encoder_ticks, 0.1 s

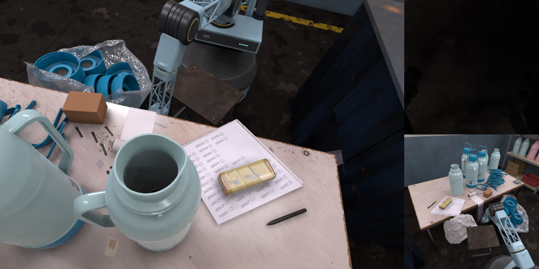R joints 15 71 -2 94 4 18 125, 666 -188 62, -5 0 -100, -81 -58 4, 140, tips 0 -82 176, 30 82 178, 0 81 178, -30 82 178. Torso joints 7. Camera 1232 33 1237, -52 0 -85, -19 97 12
2218,2852,2021,3119,2095,2254,3469,140,0,-82,176,30,82,178,0,81,178,-30,82,178,7

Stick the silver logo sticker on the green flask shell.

2210,2848,2013,3122,2102,2268,3480,152,0,-95,174,30,93,176,0,92,176,-30,90,177,7
